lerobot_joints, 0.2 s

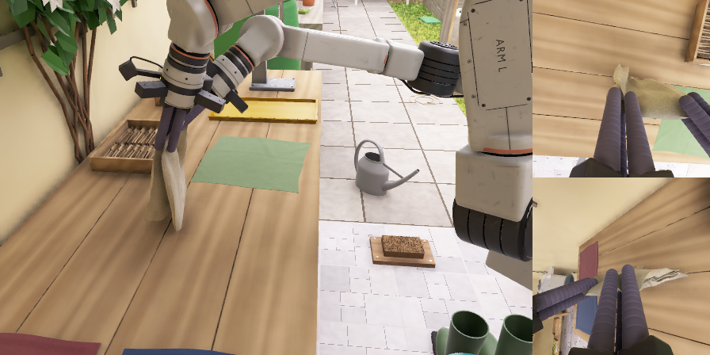R joints 99 -20 102 43 94 57 -30, 633 443 1062, 12 83 -55, 97 -22 -13, 9. L joints 169 1 -28 103 12 -54 -125, 564 504 1059, 27 24 -93, 89 -42 15, 9. Torso joints 600. Camera -115 807 1417, 67 -53 -51, -62 -78 -1
{"right_j1.pos": 98.8, "right_j2.pos": -19.5, "right_j3.pos": 102.4, "right_j4.pos": 43.5, "right_j5.pos": 93.8, "right_j6.pos": 57.2, "right_j7.pos": -30.0, "right_grip.pos": 8, "left_j1.pos": 168.9, "left_j2.pos": 1.4, "left_j3.pos": -27.6, "left_j4.pos": 103.0, "left_j5.pos": 12.1, "left_j6.pos": -53.7, "left_j7.pos": -125.1, "left_grip.pos": 8, "t1.pos": 599.6}

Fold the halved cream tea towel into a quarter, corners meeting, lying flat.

{"right_j1.pos": 98.8, "right_j2.pos": -19.5, "right_j3.pos": 102.4, "right_j4.pos": 43.5, "right_j5.pos": 93.8, "right_j6.pos": 57.2, "right_j7.pos": -30.0, "right_grip.pos": 4, "left_j1.pos": 168.9, "left_j2.pos": 1.4, "left_j3.pos": -27.6, "left_j4.pos": 103.0, "left_j5.pos": 12.1, "left_j6.pos": -53.7, "left_j7.pos": -125.1, "left_grip.pos": 4, "t1.pos": 599.6}
